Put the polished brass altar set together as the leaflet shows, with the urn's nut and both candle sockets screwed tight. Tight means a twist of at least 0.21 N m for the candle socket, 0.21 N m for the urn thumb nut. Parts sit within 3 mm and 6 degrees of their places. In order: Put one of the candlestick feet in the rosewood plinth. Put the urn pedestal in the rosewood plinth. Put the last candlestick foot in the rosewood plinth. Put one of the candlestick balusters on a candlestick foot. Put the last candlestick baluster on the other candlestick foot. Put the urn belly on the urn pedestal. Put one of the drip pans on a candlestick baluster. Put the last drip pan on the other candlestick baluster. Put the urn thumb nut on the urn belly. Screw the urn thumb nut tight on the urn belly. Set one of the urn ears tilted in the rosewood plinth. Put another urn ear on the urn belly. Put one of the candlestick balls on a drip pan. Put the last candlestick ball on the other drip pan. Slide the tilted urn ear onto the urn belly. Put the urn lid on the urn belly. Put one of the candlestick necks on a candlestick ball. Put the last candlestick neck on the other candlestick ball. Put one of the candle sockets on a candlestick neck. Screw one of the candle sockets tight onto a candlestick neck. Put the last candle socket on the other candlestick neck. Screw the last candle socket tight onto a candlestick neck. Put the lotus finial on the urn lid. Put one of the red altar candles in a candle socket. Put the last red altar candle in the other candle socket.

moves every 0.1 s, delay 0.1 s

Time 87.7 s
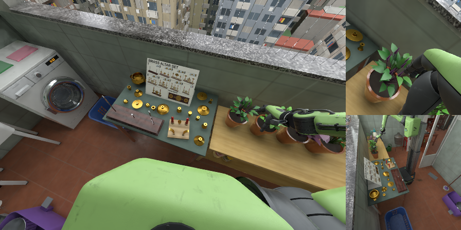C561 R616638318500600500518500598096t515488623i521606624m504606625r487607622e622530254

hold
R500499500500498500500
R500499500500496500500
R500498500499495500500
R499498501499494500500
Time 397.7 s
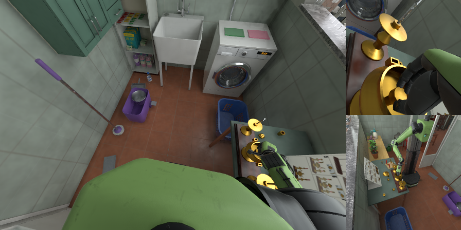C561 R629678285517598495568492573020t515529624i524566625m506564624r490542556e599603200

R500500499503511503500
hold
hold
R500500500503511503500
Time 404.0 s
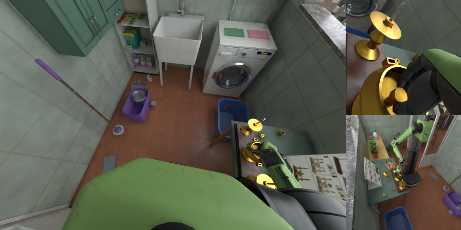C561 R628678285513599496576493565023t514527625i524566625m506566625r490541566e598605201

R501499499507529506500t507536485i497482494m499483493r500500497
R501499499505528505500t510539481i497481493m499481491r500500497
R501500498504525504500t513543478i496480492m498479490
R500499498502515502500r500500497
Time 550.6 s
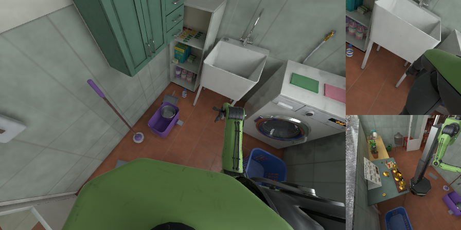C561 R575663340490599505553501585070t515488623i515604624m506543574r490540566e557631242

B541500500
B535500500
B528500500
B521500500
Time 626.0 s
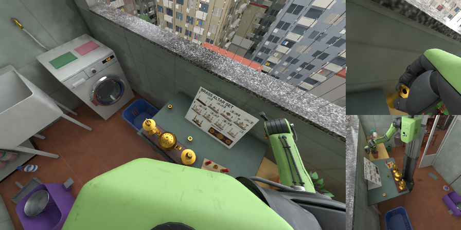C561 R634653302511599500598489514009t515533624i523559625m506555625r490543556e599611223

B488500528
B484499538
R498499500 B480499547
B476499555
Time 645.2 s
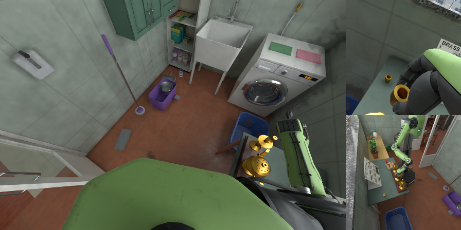C561 R656656294522597514583490445024t515527624i524566625m505565625r490543556e602608230

R495490510500516506500
R493491510500514506500
R492493511500512507500
R491498509499508506500
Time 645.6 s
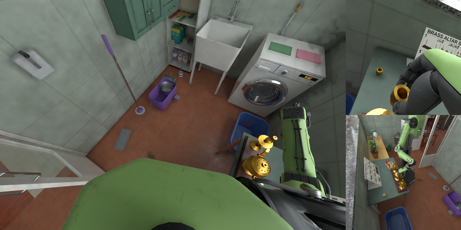C561 R654652298516598511568496427023t515527624i524566625m505565625r490543556e601609243

R492502508499503505500
R495503505
R498501501500500501500
hold
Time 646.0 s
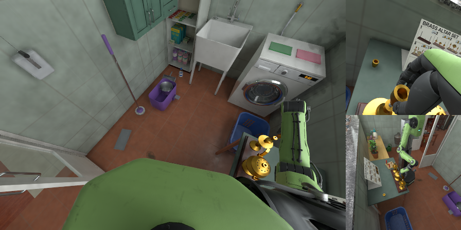C561 R651652302510599509563501423023t515527624i524566625m505565625r490543556e599609249

hold
R500501501500498500500
R500502501500495499500
R500502500500494499500
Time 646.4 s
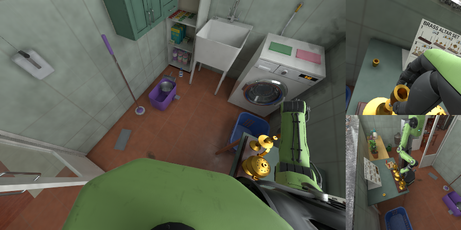C561 R651653302510599509565501424023t515527624i524566625m505565625r490543556e599609249

R501501500500494499500
R500501500500495499500t503530489
R500501501500495499500
R499503501500495499500
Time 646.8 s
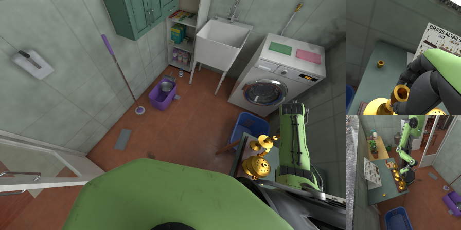C561 R651654302510599510571500429023t515527624i524566625m505565625r490543556e599609247

R500504500500496499500
R500504500500497500500
R500504500500497500500
R499505500500497500500
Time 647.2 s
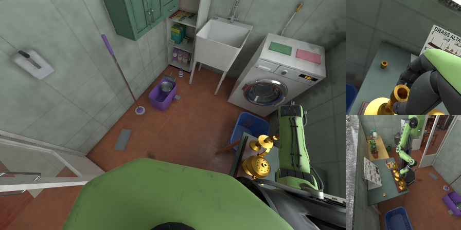C561 R652655302510599511575499433023t515527624i524566625m505565625r490543556e599610245

R499504500
R499502500500499500500
hold
hold
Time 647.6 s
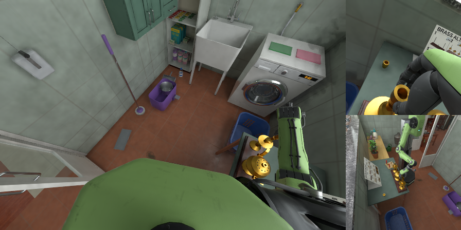C561 R651657302510599511576499435023t515527624i524566625m505565625r490543556e599610244

hold
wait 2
R500498501500501500500t504539482i497478492m500482492
R501499500500504500500t505541480i497477491m500481491
R502499500500513502500t505543479i496475491m500479491
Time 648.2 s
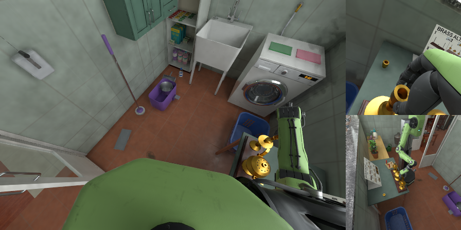C561 R651657302510599511576500435023t514527624i524566625m506566625r490543556e598610244

R503500500500521504500t506543479
R503500500498530506500
R502501500497535508500t508536485i498481493m498482493
R500500501496533508500t504515496i500493498m499493498
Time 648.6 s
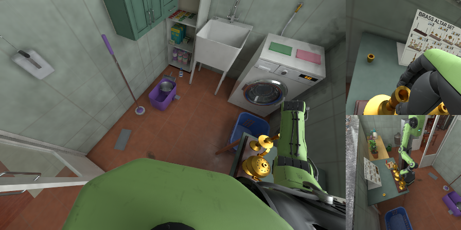C561 R653657302506600507549503413023t509527624i523564625m507566626r490543556e599608255

R497500501497526506500t502500500i500501500m500501500
R497500501498517504500t502498500i499503500m501502500
R497500501499508501500t501497500i499504500m501503499
R498499500500497500500t500497500i500504500m500504500
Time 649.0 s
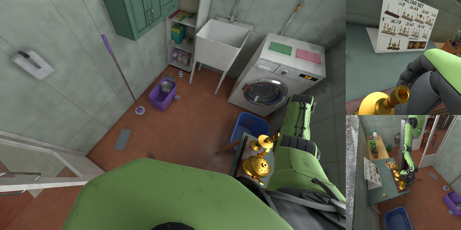C561 R651657302500600502518502402028t511525624i523567626m507568626r490543556e599598270

R499499500500487500500t502493500i500507500m500507500r500498504
R501500499501474499500t503495500i500507500m499504500r500497506
R501501499501462498500t503498500i500503499r500497507
R500501499500454499500r500499506
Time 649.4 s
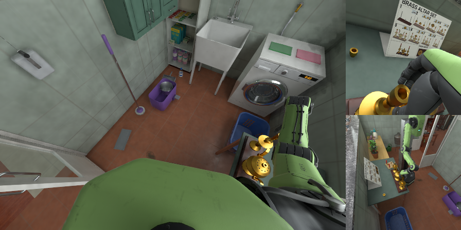C561 R652657302500600503543503410040t513519624i523575626m507574626r490541560e599602264

R500499501496449501500t501501500i500498500r500500504
R500499503490446503500t501506500i500496500m500494499r500500503
R499501505485445504500t501505500
R499501505483450503500i500496500m500495500
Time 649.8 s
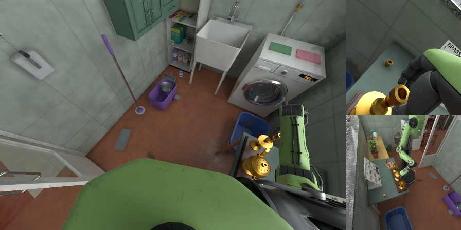C561 R652657302499600493593499463034t515522624i523572625m506571625r490540566e599609247

R498501504485458501500t500504500i500496500m500496500
R498501503490472500500m500501500
Rt500504500i500496500
R499500501501503500500t500505499i500498500m500496499
